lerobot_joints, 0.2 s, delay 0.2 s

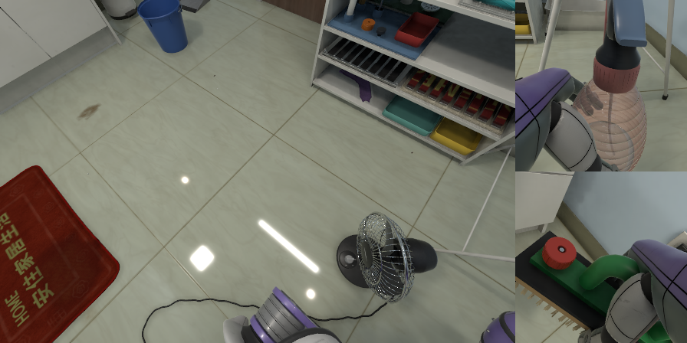R joints 87 102 -141 124 -36 -63 173, 142 -489 333, 1 0 -100, 47 -88 0, 46, tips 17 10 124, 19 71 125, 4 71 124, -12 70 121. L joints 22 65 -50 107 155 76 17, 313 441 241, 60 7 -80, 17 -99 4, 81, tips 15 -1 124, 21 -96 125, 4 -97 125, -12 -90 122. Torso joints 6. Base. Camera -260 134 1013, -35 26 -90, 69 72 -6
{"right_j1.pos": 87.5, "right_j2.pos": 102.2, "right_j3.pos": -141.4, "right_j4.pos": 123.6, "right_j5.pos": -35.5, "right_j6.pos": -62.9, "right_j7.pos": 172.7, "right_grip.pos": 48, "right_thumb_x.pos": 16.7, "right_thumb_y.pos": 10.1, "right_thumb_z.pos": 123.9, "right_index_x.pos": 19.5, "right_index_y.pos": 71.2, "right_index_z.pos": 125.5, "right_middle_x.pos": 4.5, "right_middle_y.pos": 70.7, "right_middle_z.pos": 124.4, "right_ring_x.pos": -11.6, "right_ring_y.pos": 69.6, "right_ring_z.pos": 121.5, "left_j1.pos": 22.3, "left_j2.pos": 64.6, "left_j3.pos": -50.5, "left_j4.pos": 106.5, "left_j5.pos": 155.1, "left_j6.pos": 75.9, "left_j7.pos": 17.4, "left_grip.pos": 84, "left_thumb_x.pos": 15.2, "left_thumb_y.pos": -0.7, "left_thumb_z.pos": 124.2, "left_index_x.pos": 21.5, "left_index_y.pos": -96.0, "left_index_z.pos": 125.4, "left_middle_x.pos": 4.5, "left_middle_y.pos": -96.7, "left_middle_z.pos": 125.2, "left_ring_x.pos": -12.4, "left_ring_y.pos": -90.3, "left_ring_z.pos": 121.7, "t1.pos": 5.9, "forward.pos": 0.0, "left.pos": 0.0, "turn_left.pos": 0.0}

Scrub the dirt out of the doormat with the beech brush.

{"right_j1.pos": 87.4, "right_j2.pos": 102.5, "right_j3.pos": -141.3, "right_j4.pos": 123.7, "right_j5.pos": -35.5, "right_j6.pos": -62.7, "right_j7.pos": 172.5, "right_grip.pos": 32, "right_thumb_x.pos": 17.7, "right_thumb_y.pos": 55.1, "right_thumb_z.pos": 111.9, "right_index_x.pos": 19.7, "right_index_y.pos": 47.2, "right_index_z.pos": 117.5, "right_middle_x.pos": 4.9, "right_middle_y.pos": 58.9, "right_middle_z.pos": 119.9, "right_ring_x.pos": -11.5, "right_ring_y.pos": 63.6, "right_ring_z.pos": 119.5, "left_j1.pos": 24.9, "left_j2.pos": 54.4, "left_j3.pos": -47.1, "left_j4.pos": 97.7, "left_j5.pos": 161.6, "left_j6.pos": 79.7, "left_j7.pos": 19.3, "left_grip.pos": 68, "left_thumb_x.pos": 16.4, "left_thumb_y.pos": -44.6, "left_thumb_z.pos": 117.2, "left_index_x.pos": 19.8, "left_index_y.pos": -65.1, "left_index_z.pos": 125.4, "left_middle_x.pos": 4.8, "left_middle_y.pos": -81.6, "left_middle_z.pos": 124.3, "left_ring_x.pos": -12.1, "left_ring_y.pos": -86.5, "left_ring_z.pos": 121.7, "t1.pos": 5.9, "forward.pos": 0.0, "left.pos": 0.0, "turn_left.pos": 0.0}
